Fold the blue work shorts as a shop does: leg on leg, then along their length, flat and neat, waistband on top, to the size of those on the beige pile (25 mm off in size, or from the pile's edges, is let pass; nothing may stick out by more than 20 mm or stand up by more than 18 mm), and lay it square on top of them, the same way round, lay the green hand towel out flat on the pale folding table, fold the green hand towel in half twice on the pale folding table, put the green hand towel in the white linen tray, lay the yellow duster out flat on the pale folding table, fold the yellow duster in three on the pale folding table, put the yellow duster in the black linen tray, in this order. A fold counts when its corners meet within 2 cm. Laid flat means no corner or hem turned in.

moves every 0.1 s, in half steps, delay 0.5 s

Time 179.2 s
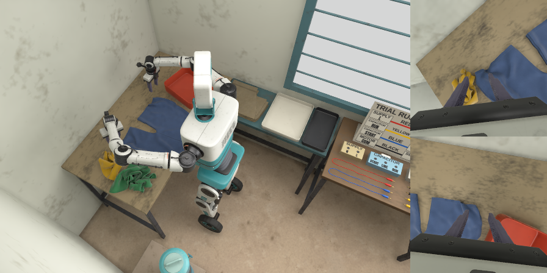C559 R393920604490599506547500588059e474848589 L338919499478597511580511560059e388835427

L496504503
R500500500
hold
R498502500500502498504 L500502500502498500504
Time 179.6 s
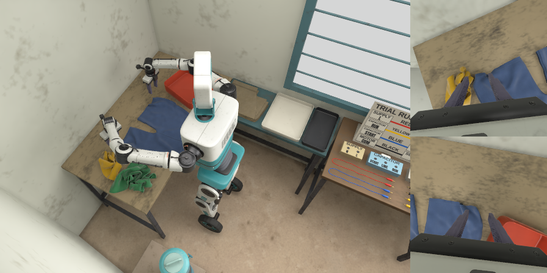C559 R391925605491599505547500588059e471851586 L335924500478597511561504579059e388837430

R496510503 L494510501504486497500
R494518501500500498500 L488518504506474497500
R494514501 L492514503506480497497
R498504500500500500504
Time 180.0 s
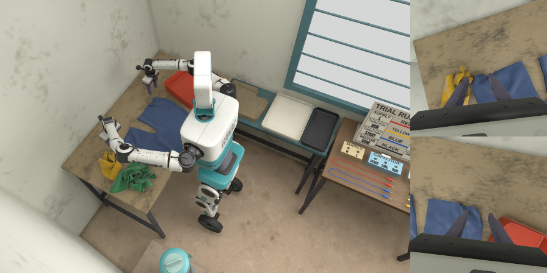C559 R391925604491599505547500588059e471851586 L335924500478597511559504581059e388838431

R500498500500500500497 L500500500
hold
hold
hold
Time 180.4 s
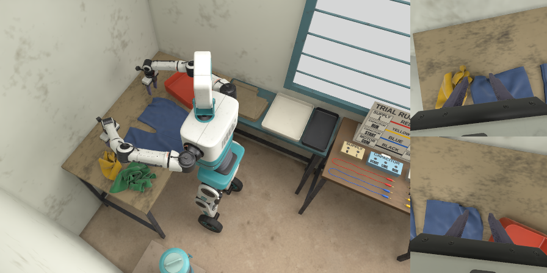C559 R390928605492600505547499588063e468853584 L333927501479597512548500588063e388840432

hold
hold
R523518493500488500496 L517516475495500495495
R548534485502476500491 L533532451492500489491
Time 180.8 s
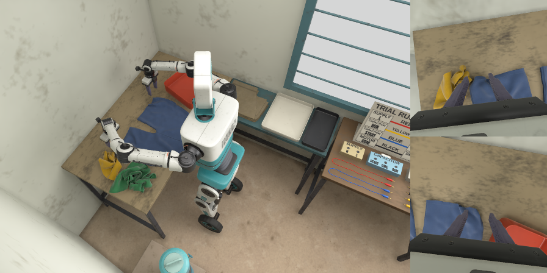C559 R390928605492600505547499588060e468852583 L333927501479597512548499588060e388840432

R556540484502472500500 L536538444494500487500
R548536483500472500495 L531536453494500487486
R533536489502472498500 L525538464492500485500
R521536495502476498500 L519536477492500487500
R512536496500484498500e504508501 L511536490497500492500
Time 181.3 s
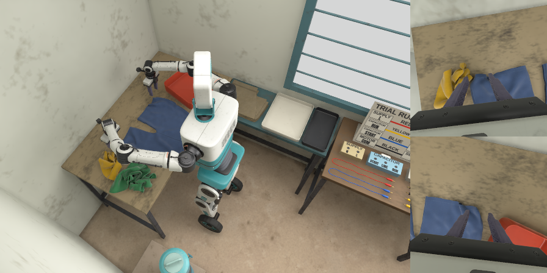C559 R395931603492600505539499592051e474854589 L337931495482598509548500588060e388840429

R506534499 L501534496
R498530498 L500532498
R500530500 L498530500
R500528500 L500530502
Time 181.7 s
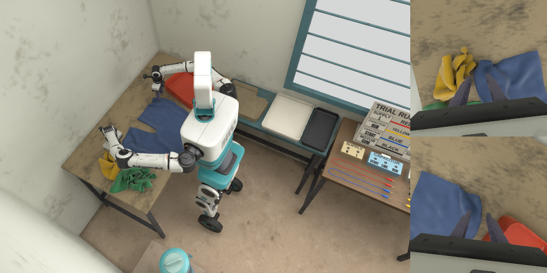C559 R402939600492600505520497598046e482858593 L342939487492600504548500588046e387844426

R500526500 L500526502
R500516500 L498516500
R500506500
hold
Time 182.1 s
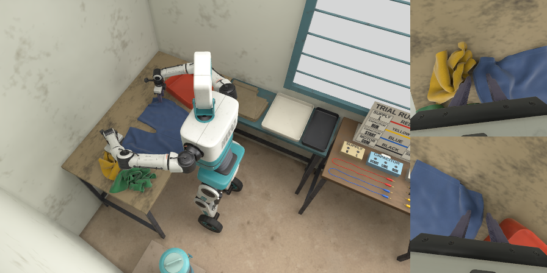C559 R403946600492600504517497598046e481860592 L343946487493600504548499588046e388849427

hold
hold
R500502500500500500491 L500502498498500500491
hold
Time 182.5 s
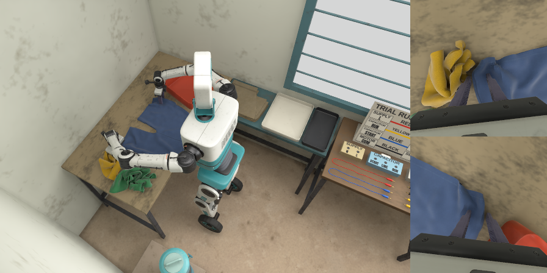C559 R403950600492600504517497598045e481862591 L343949487493600504548499588046e388851429

hold
hold
hold
hold
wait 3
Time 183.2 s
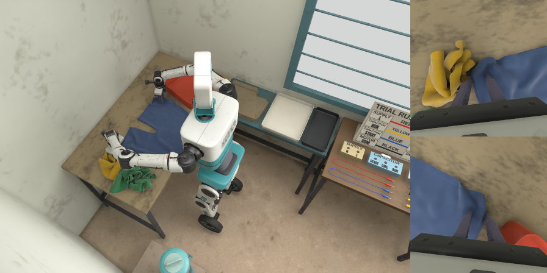C559 R403950600492600504517498598037e481862591 L343949487493600504548500588037e388851429

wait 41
R500502502500500500490 L500502500500500500490
hold
hold
R500502500
hold
hold
R500502500502500500490 L498502498500500500490
R500502500502500500490
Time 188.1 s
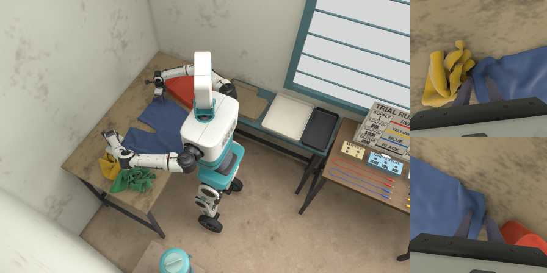C559 R403950600492600504517498598027e481862591 L343949487493600504548500588030e388851429

hold
L500502500
R498502500500500500492 L500502500498500500492
hold
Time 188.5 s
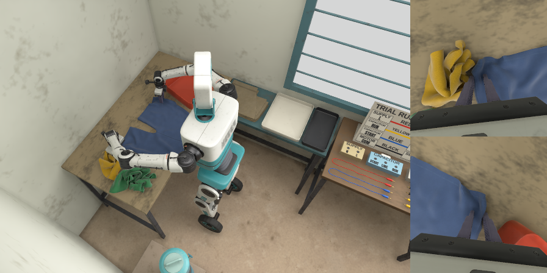C559 R403950600492600504517497598017e481862591 L343949487493600504548499588018e388851428

hold
hold
hold
hold
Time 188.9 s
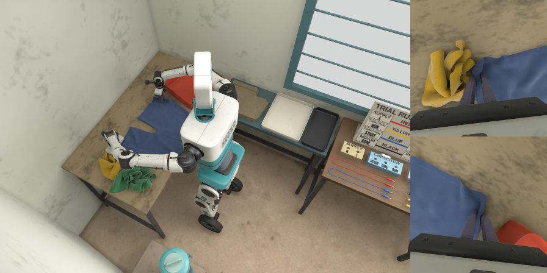C559 R403950600492600504518497598017e481862591 L343949487493600504548500588012e388851429

R500502500500500500495 L500502500500500500494
R500502502500500500495 L500502500500500500494
L498502500500500500494
hold
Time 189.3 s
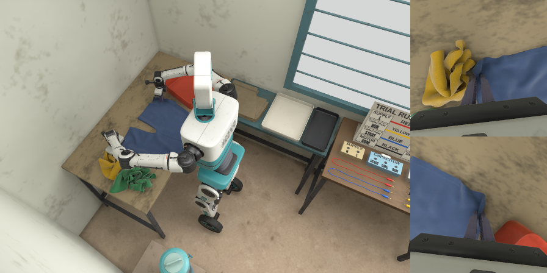C559 R403950600492600504517497598009e481862591 L343949487493600504548500588012e388851429

L500502500
R500502500500500500490 L500502500500500500495
L500502500500500500495
L500502500500500500495
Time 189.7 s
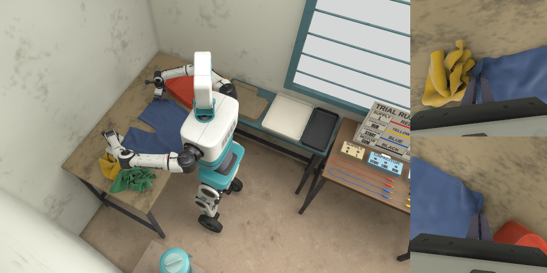C559 R403950600492600504517497598004e481862591 L343949487493600504548500588012e388851429

hold
hold
hold
hold
R501490504500510502500 L498488502
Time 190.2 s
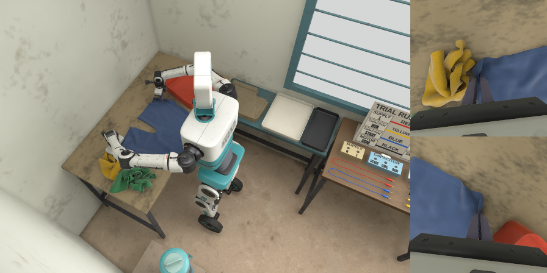C559 R403950600492600504517497598003e481862591 L343949487493600504548500588010e388851428

R499478510500518502500 L496476503500500502500
R498470512499520504500 L496468503503500504500
R499470510499520504500 L496468501
R501470510501520504500 L496468503502500502500
R499470510501522504500 L498468502501500504500
R500470512499522504500 L498468502501500504500e499472492
R499474510499518504500 L498470500
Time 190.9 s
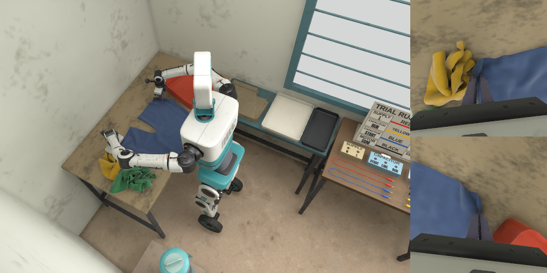C559 R403947601491599505526498597003e482860593 L342946487492600504548500588010e387848427

R499484506500512502500 L498482500
L500496500500498500500
hold
hold
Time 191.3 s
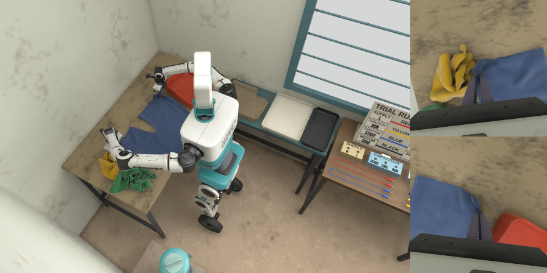C559 R403940604488599506541499591003e485858595 L342939487490599506548500588010e387843425

hold
R500504500
R503518506497500496500
R503532510495500491500
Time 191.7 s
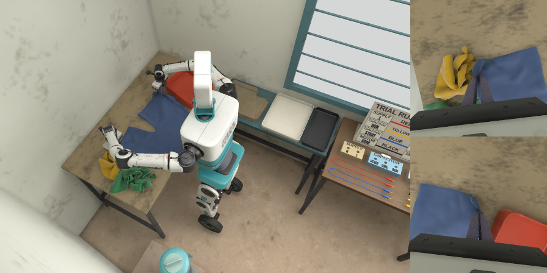C559 R403937605488599507548500588003e485857595 L341936488489599506547500588010e387842424

R501536504
R497534496
R499530492
R499524490
R497518490
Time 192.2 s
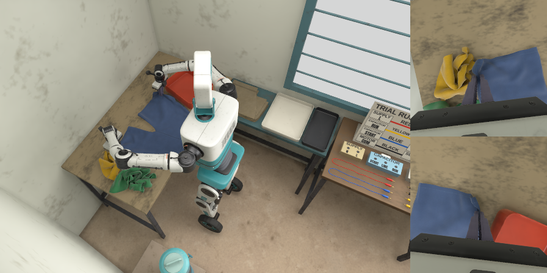C559 R404940606490599505547500588003e483858593 L341935488489599506547500588010e387842424

R497512494500500500514
R500506500500500500506
R503502506500500500516
R505500509
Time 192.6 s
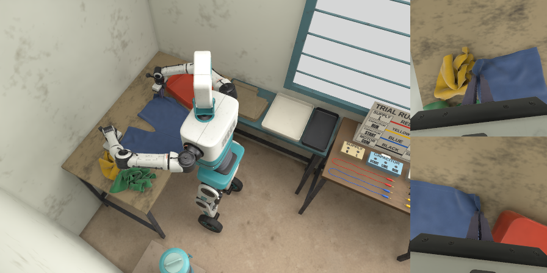C559 R404947605492600504547500588003e481861592 L341935488489599506547500588010e387842424

R506500511500500500521
R505500509
R503498508500500500524
R503484504
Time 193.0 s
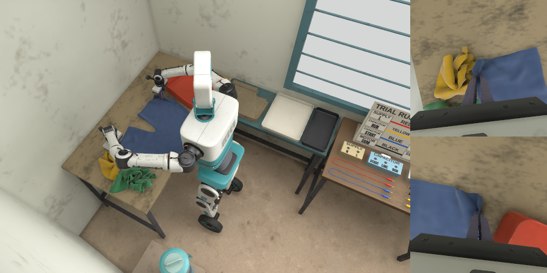C559 R403949604492600504547500588014e481862591 L341936488489599506547500588010e387842424

R502466502500500500503e506478511
R502450500
R504442499
R503444493
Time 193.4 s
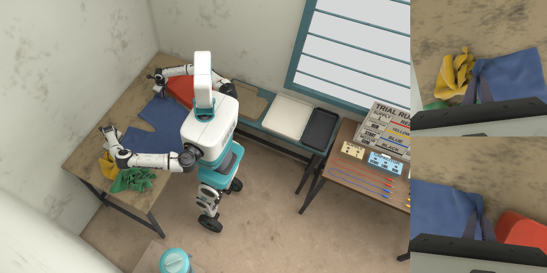C559 R404949606492600505547500588033e482862592 L341936488489599506547500588010e387842424

R504450487500500498504
R502454475
R501454467
R502454457
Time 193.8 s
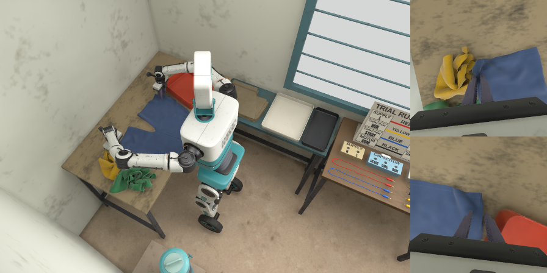C559 R405941606492600505547500588036e484857594 L341936488489599506547500588010e387842424

R500454447500500500504
R498454436e496476501
R497454428
R498456419
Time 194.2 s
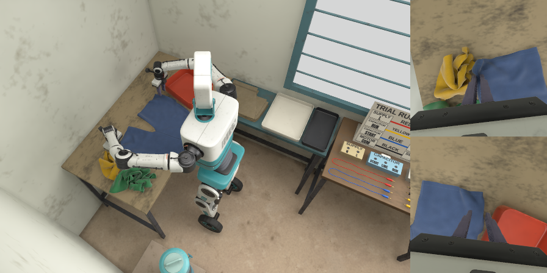C559 R405930603492600505547499588040e485853596 L341936488489599506547500588010e387842424

R500460421
R501474451
R500492484498500500505
hold
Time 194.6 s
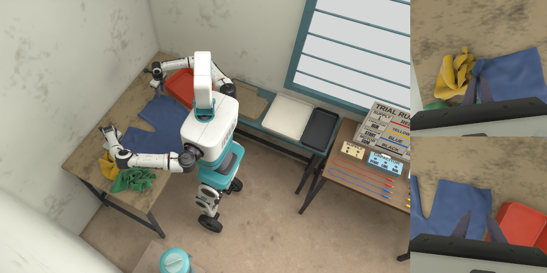C559 R405920590492600505547499588044e485848596 L341936488489599506547500588010e387842424

hold
R502500500500500498497
hold
R500500500500500500500
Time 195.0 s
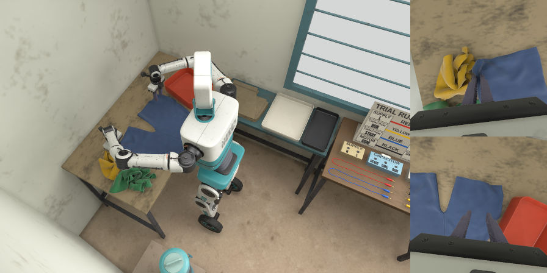C559 R405913577492600505547499588044e483846595 L341936488489599506547500588010e387842424

R498502500500500500507
hold
R500500500
R503500481
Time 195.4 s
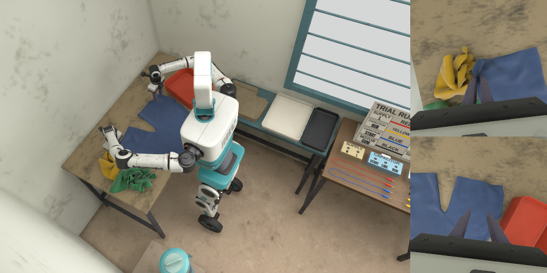C559 R405913577492600505547500588049e483846595 L341936488489599506547500588010e387842424

R508500448498500498500
R513500421497500494500e480494489
R516500415497500492500 Le500496502
R516500415497500494500
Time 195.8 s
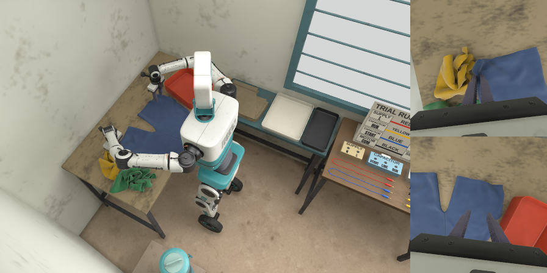C559 R405913577493600505547499588046e482846595 L341936488489599506547500588010e387842424

R516502415495500495500
R518506414495500493500
R516504415495500493500 L498500500
R518504416497500494500
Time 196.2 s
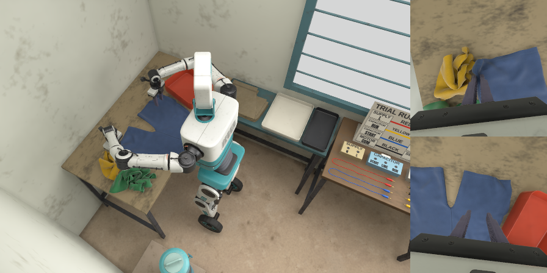C559 R408913563496600503547499588046e479845593 L341936487489599506547500588010e387842424

R518504418497500494500
R520504418495500495500
R518504418495500495500
R518504418497498494500
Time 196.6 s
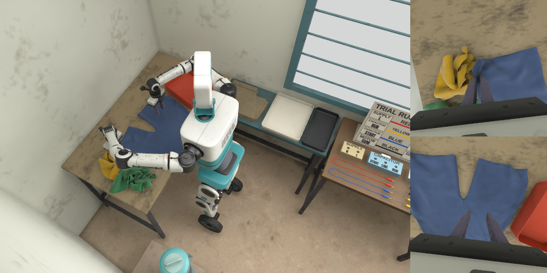C559 R411914544500600500547500588046e472846588 L341936488489599506547500588010e387842425

R520504416497498494500
R520506416495500495500
R520510418495500493500
R520516418495500493500
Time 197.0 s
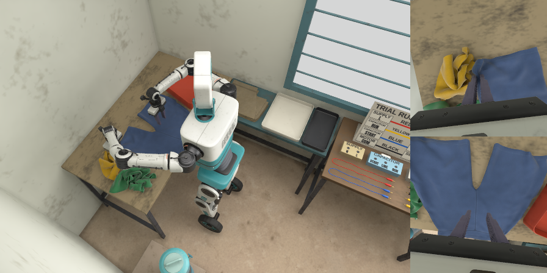C559 R415915527504600498548500588046e465848581 L341936488489599506547500588010e387842425

R520522418497500494500
R520528418497500496500e472514450
R522534418495500495500
R522538420495500495500
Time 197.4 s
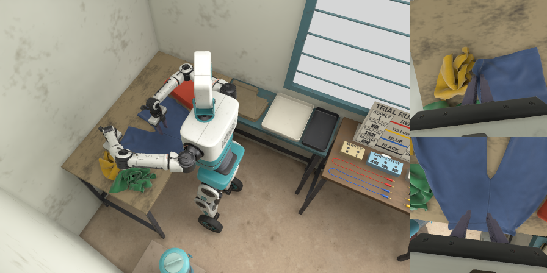C559 R419916509509600496547500588046e457851572 L341936488489599506547500588010e387842425

R520542420497500494500
R522546420497500494500
R522546420495500495500
R517536439
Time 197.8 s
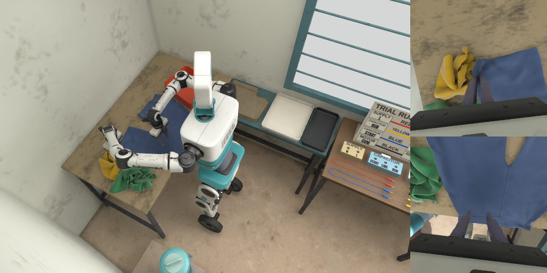C559 R424922490513599494547499588046e451854561 L341936488489599506547500588010e387842425

R508516471
hold
R500500502
hold
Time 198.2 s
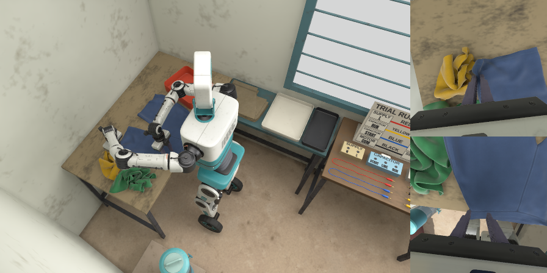C559 R429932473518598492547499588046e448862547 L341936488489599506547500588010e387842425

R504510499502500502500
R512530496507500507500
R516542496512500510500
R512544496514500510500
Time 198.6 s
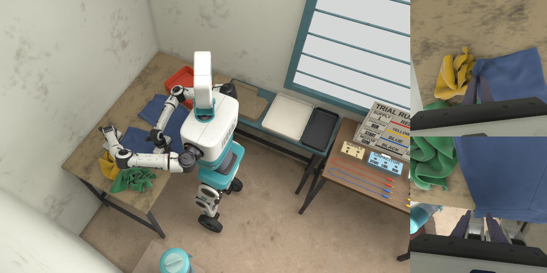C559 R430934469518598491547500588046e447863544 L341936488489599506547500588010e387842425

R506538497511498508500e496502476
R500534500
R498530502
R500528500
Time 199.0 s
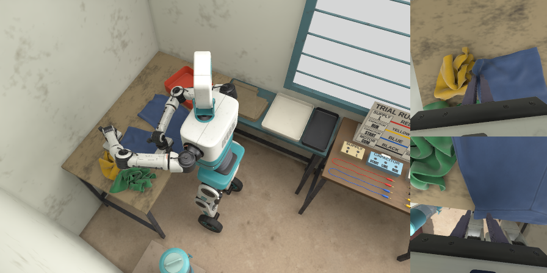C559 R432939469514599496547497588046e447865542 L341936488489599506547500588010e387842425

R500520500
hold
hold
R500500500
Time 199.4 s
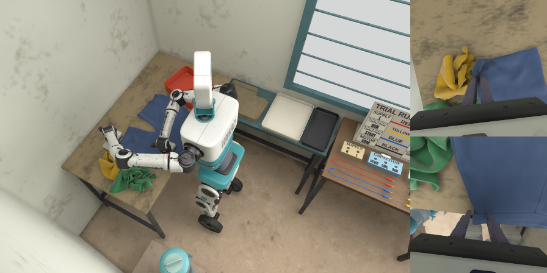C559 R432947469510599501546494588046e447866539 L341936488489599506547500588010e387842425

hold
R500500500500500500491
hold
hold
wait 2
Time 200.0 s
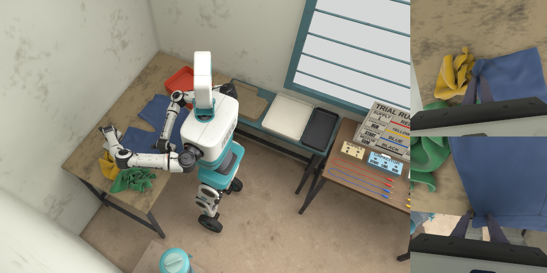C559 R433950469510599501546495588046e448868538 L341936488489599506547500588010e387842425

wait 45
R500500500500500500490
hold
hold
hold
hold
hold
R500500500500500500490
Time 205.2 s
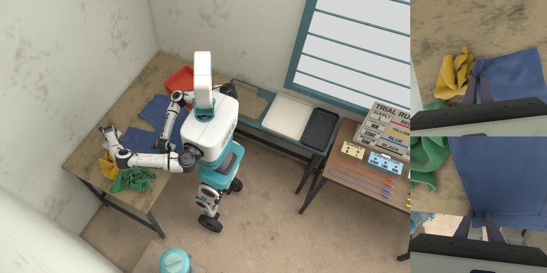C559 R433950469510599501546495588037e448868538 L341936488489599506547500588010e387842425

hold
hold
hold
R500500500500500500492
hold
